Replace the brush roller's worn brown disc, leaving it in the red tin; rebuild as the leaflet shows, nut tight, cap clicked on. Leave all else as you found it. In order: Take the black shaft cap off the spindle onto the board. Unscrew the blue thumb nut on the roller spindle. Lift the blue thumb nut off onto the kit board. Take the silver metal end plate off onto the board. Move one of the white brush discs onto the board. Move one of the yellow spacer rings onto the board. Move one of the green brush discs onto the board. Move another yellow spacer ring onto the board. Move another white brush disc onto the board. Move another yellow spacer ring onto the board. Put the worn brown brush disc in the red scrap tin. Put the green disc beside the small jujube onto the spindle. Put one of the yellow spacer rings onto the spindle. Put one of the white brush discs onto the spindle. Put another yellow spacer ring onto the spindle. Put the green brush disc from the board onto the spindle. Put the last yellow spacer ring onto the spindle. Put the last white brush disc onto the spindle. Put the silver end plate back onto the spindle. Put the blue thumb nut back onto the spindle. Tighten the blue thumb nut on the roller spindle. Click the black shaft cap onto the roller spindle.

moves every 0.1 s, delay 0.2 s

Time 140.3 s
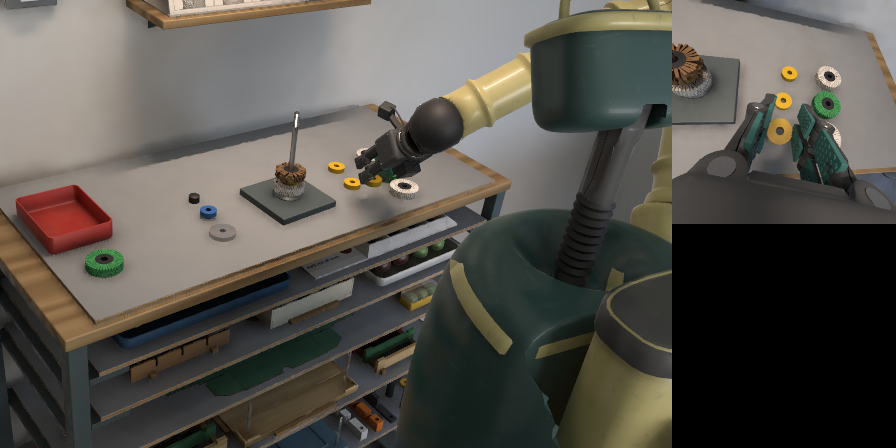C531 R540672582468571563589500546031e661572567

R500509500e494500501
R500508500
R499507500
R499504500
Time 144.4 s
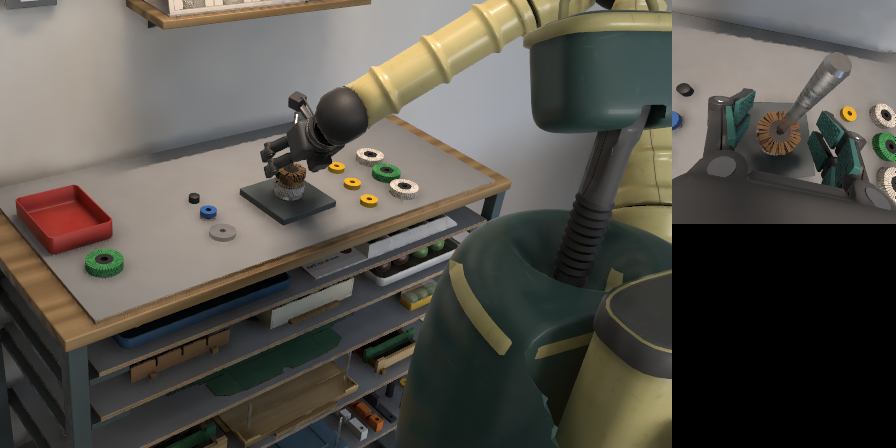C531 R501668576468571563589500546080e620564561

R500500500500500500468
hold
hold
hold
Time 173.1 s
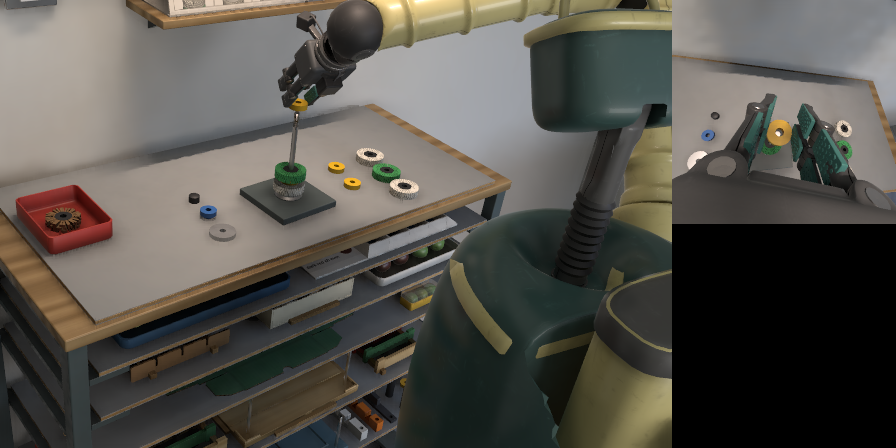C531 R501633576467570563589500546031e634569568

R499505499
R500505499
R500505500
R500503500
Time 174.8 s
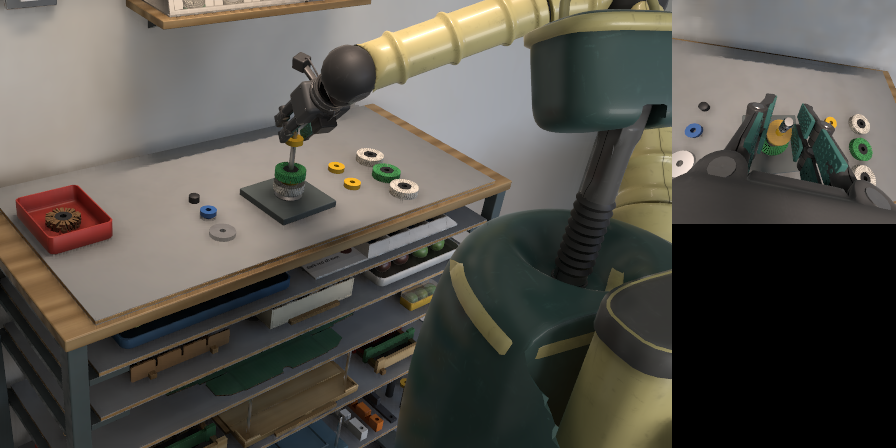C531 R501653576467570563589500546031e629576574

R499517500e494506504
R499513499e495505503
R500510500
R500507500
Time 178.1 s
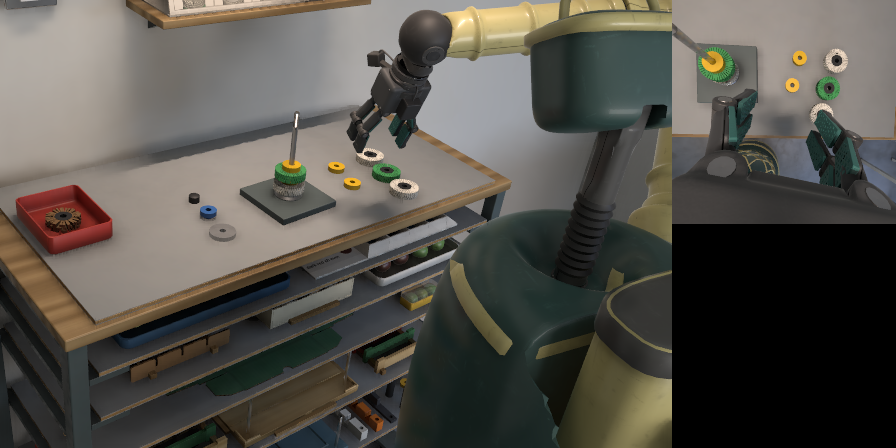C531 R541652578483593531589500547076e669587578

R525527530486500491500e509525512
R519527524488501492500e505521510
R513527517491501494500e501517509
R507528509e500514507
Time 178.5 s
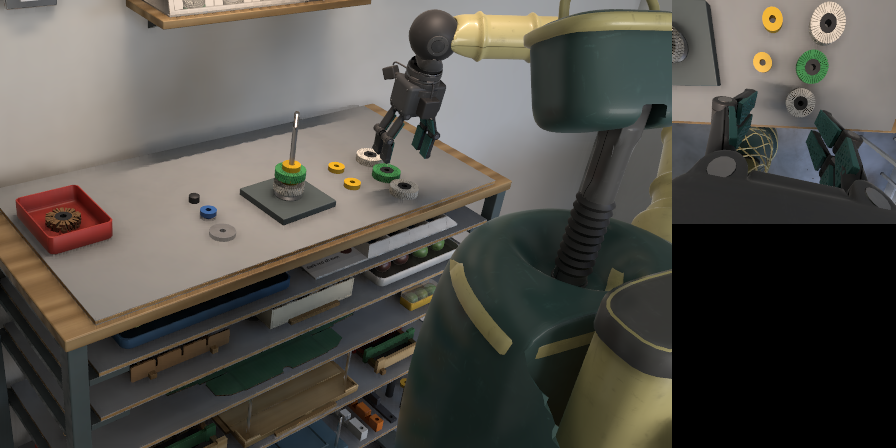C531 R555664592496600506589500547076e677602583

R503527503e500510505
R501523499e499509504
R499517499
R499514499500500500500
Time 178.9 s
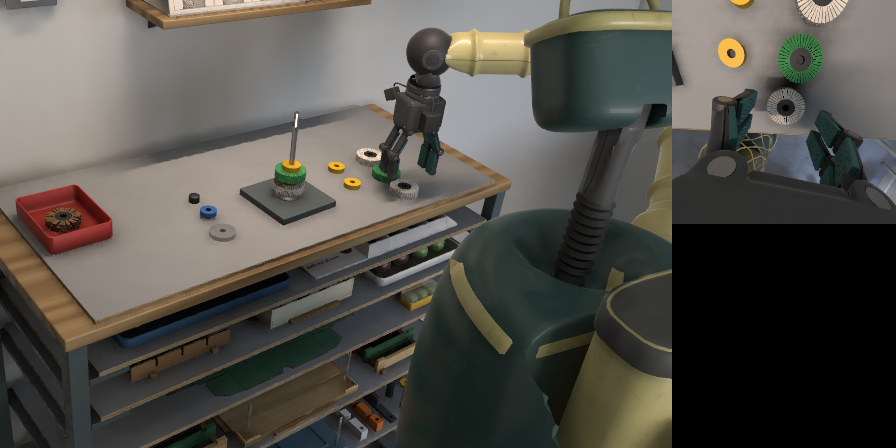C531 R558675595500600500589500546076e677606586

R500511500
R500506500
hold
hold
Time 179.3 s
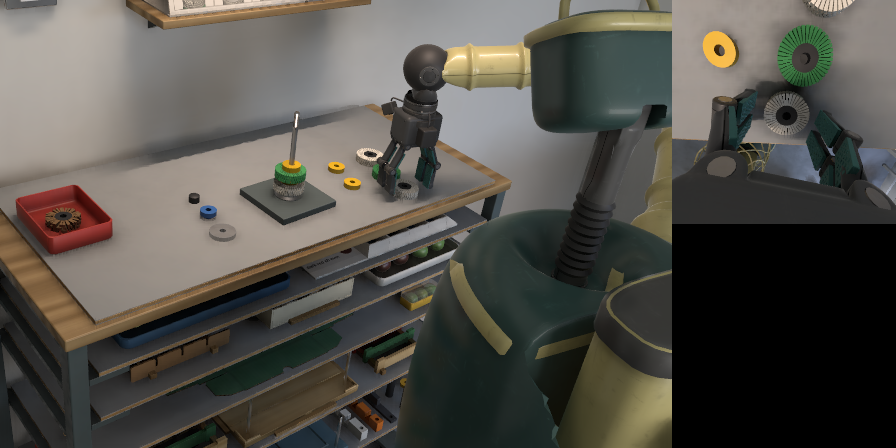C531 R558682595500600500589500546076e677608587

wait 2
R500500502
R500501503500500500475
R500501502
hold
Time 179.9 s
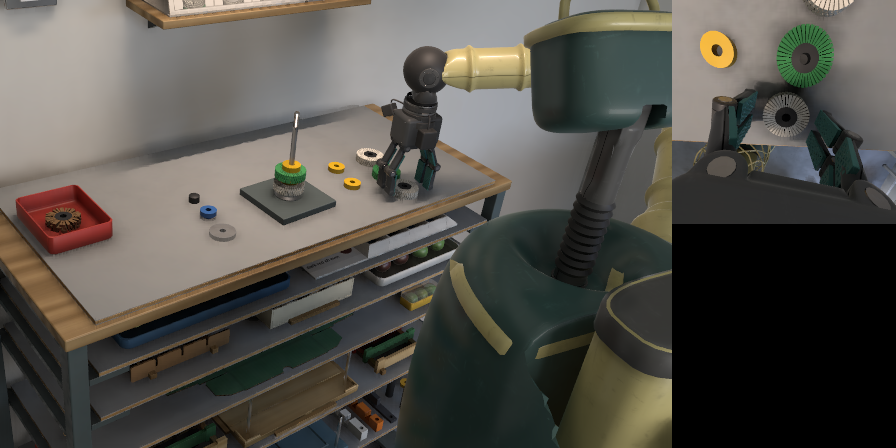C531 R558682595500600500589500546076e677608587

R500499500
hold
hold
R500500500500500500494
hold
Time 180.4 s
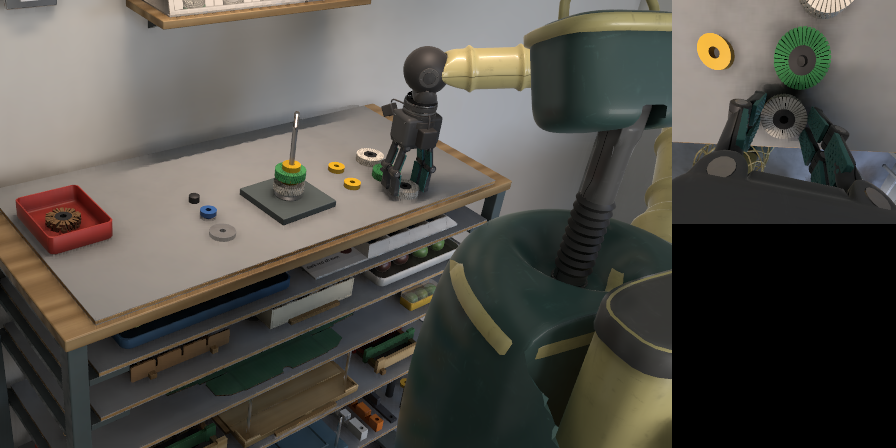C531 R558682596500600500589500546056e677609587

hold
R500495500
R500489500
R499483500
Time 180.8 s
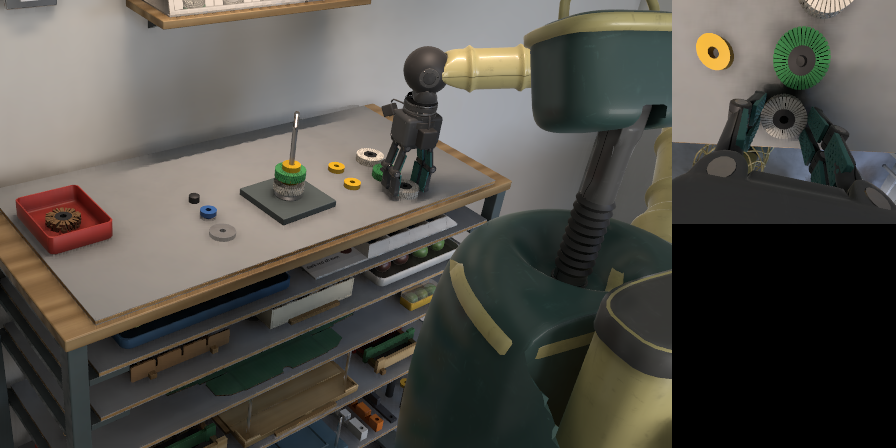C531 R558682596500600500589500546055e677609587

R498479500e500495498
R499472500e501493497
R500467499e501489494
R500459499e500485492
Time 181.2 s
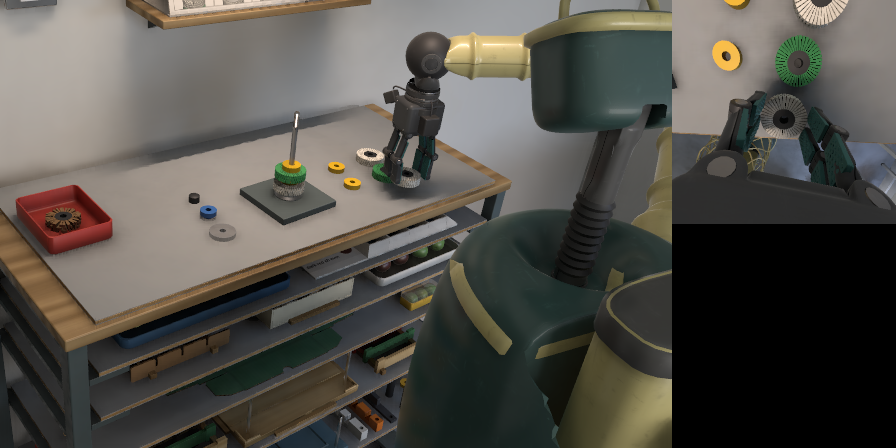C531 R558672596500600500589500546055e677606585

R499454499e499484491
R499452500e498483491
R499453500e496483492
R498454500e495483492
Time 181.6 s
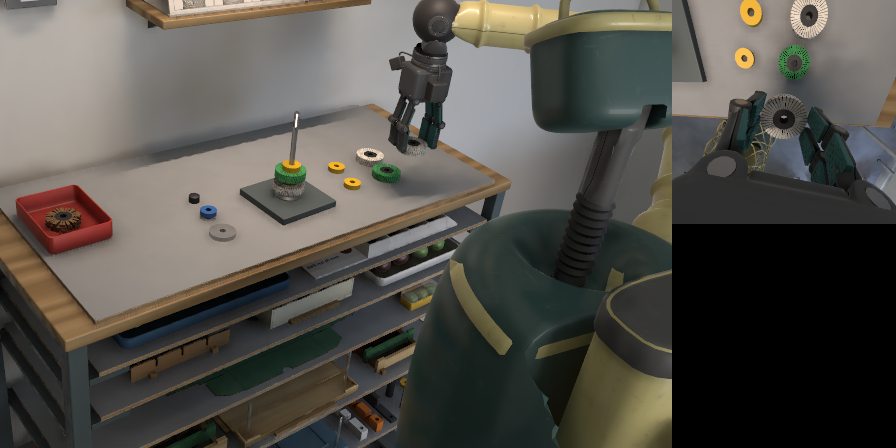C531 R558653596500600500589500546055e677599582

R495456499e492483492
R489463495e486483494
R481472491e480483496
R471482487e472484498
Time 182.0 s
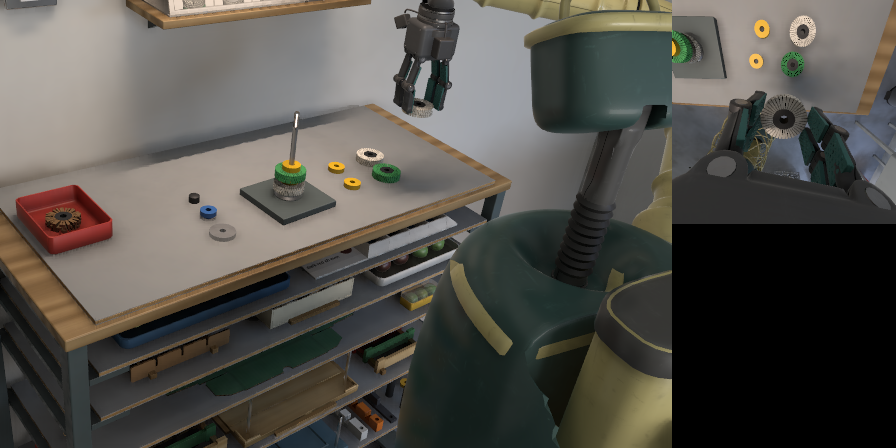C531 R556636596500600500589500546055e675593579

R464490484e466486499
R459496483e462487500
R458499481e461488499
R456500480e460489498
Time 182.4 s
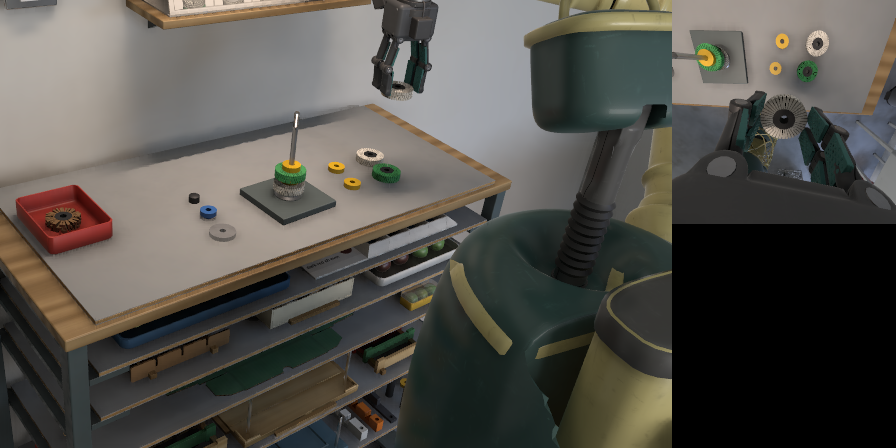C531 R541629590501600500589499546055e660585578

R455500479e458491497
R455500480e458492497
R456500481e458493496
R458500482e460494495
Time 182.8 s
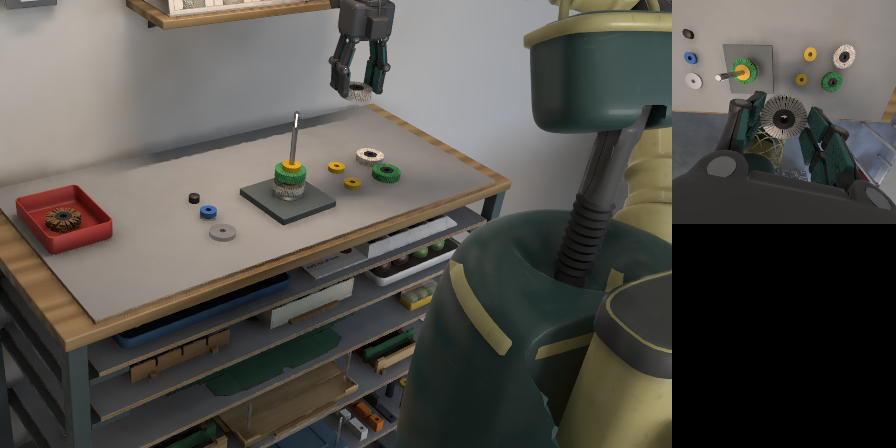C531 R524629582501600500589499546055e646581578

R462501484e464495494
R471502488e472497495
R480503492e481500497
R488505496
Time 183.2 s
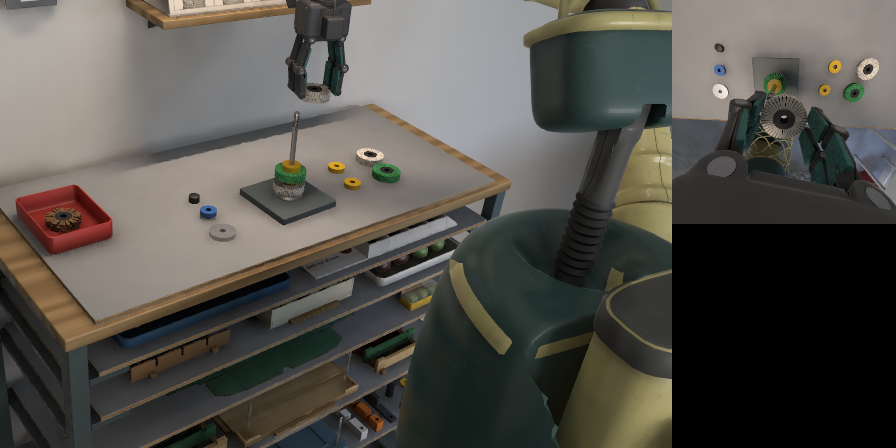C531 R506630576501600500589499546055e628578576

R494507498
R497509499
R499509499
R500506500
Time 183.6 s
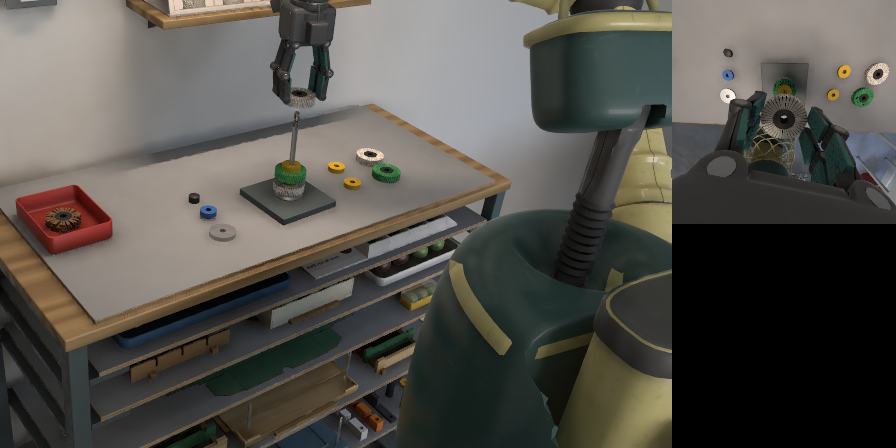C531 R501633574500600500589500546055e621579576

hold
hold
hold
R500502500
R500505501
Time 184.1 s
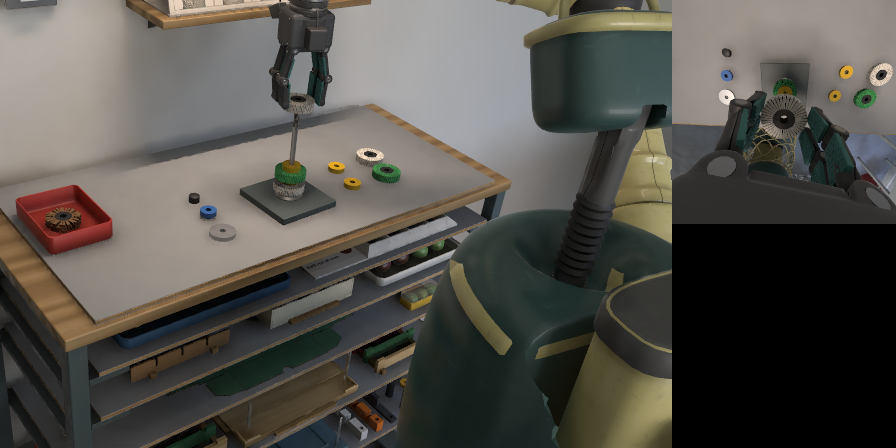C531 R501634574500600500589500546055e622579576

R500506501
R500506501
R500505500
R499505499e499504503
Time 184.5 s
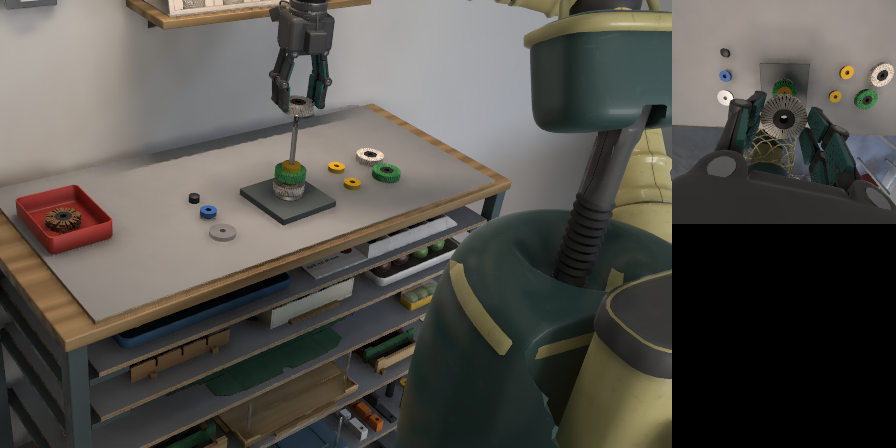C531 R501636575500600500589500546055e622580577

hold
hold
hold
hold
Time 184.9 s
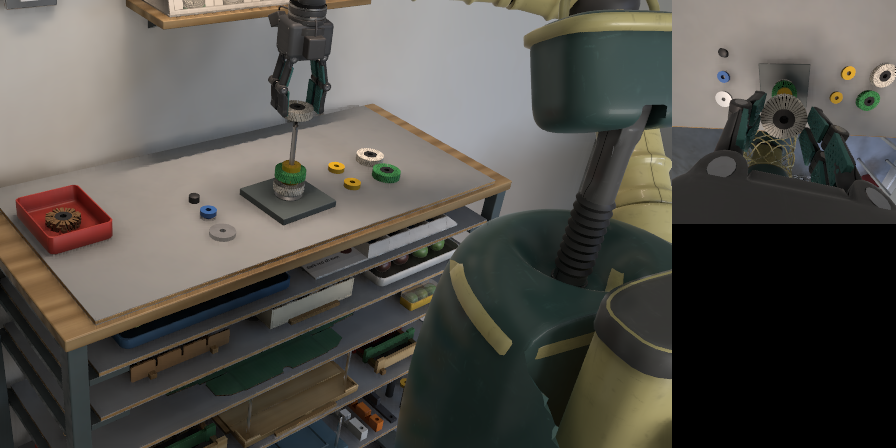C531 R501638575500600500589500546055e621581577

hold
R500505500
R500510499
R499515499
R499517499e499507505
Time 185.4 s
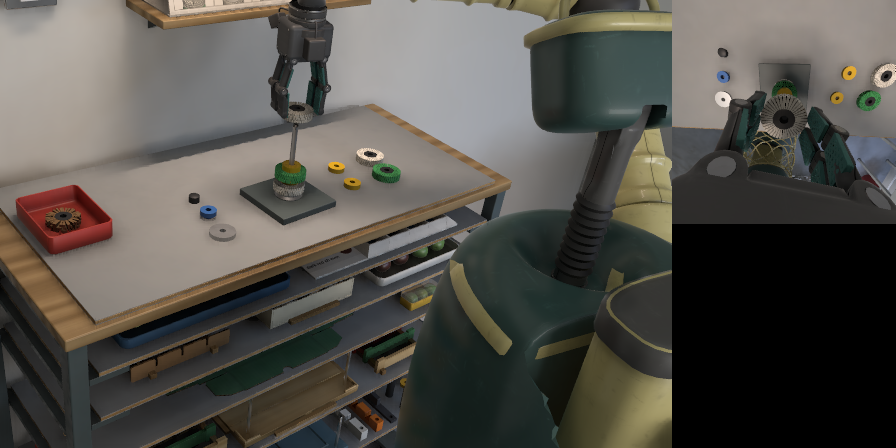C531 R501639575500600500589500546055e621581578

R500518499e499508506
R500518499e499507505
R499525500e498509506
R499523500e499508506
